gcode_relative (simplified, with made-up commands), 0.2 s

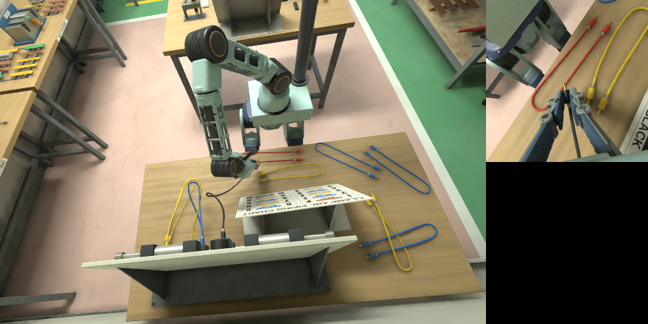R 290 -120 70, -42 34 -84, 69 72 -6, 13. Base. Camera 737 -106 967, -46 -6 -89, 8 99 -11

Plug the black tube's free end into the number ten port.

G91 G1 X-0.3 Y-13.8 Z34.2 A-0.2 B2.6 C-6.8 S0.0
